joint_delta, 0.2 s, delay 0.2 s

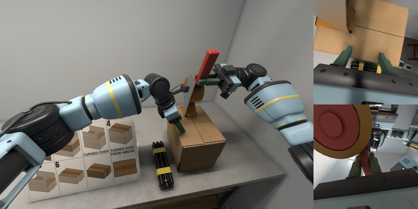R joints 94 29 -36 58 137 -88 95, 604 -158 1188, -15 99 0, -94 -14 -32, 22. L joints 111 7 -81 72 92 -70 -19, 567 -96 1007, 9 -47 -88, -99 -14 -3, 70. Torso joints 432. Base. Head 0 34. Camera 189 0 1360, 83 0 -56, 0 -100 0

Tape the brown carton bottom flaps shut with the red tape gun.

R490507505519502506500479 L499500499501498502502500 B500500500 E500500
